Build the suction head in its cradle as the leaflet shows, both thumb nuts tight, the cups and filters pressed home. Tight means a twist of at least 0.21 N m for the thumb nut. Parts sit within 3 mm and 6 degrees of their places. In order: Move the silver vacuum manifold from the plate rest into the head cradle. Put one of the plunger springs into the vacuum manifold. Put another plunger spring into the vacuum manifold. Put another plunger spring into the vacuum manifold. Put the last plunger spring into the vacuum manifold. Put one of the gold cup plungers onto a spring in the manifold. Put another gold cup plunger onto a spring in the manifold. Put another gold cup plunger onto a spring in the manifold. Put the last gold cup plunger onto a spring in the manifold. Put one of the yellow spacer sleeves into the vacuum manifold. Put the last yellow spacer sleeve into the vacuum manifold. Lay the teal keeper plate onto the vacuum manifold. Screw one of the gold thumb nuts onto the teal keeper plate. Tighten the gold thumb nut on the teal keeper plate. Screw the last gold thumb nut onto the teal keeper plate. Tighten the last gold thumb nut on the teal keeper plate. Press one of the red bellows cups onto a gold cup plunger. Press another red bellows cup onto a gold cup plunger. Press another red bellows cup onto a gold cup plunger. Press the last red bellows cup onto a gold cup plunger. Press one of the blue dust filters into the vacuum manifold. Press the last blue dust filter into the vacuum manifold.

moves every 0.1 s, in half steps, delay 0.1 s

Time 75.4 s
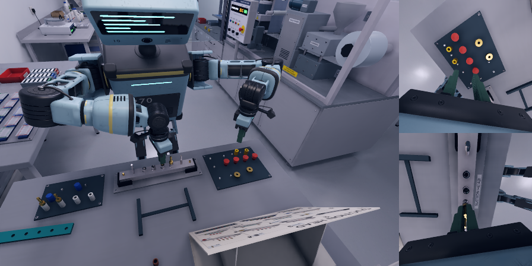C539 R469646380500600500447500585007e395576365 L549629401500600500453500412032e587579468

hold
hold
R500502500500500500515
hold
hold
hold
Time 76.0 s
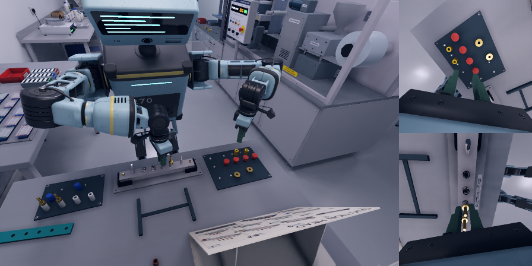C539 R469647380500600500447500585022e395577365 L549629401500600500453500412032e587579468

hold
hold
R500476500
R500452500
R500438500
R494438499
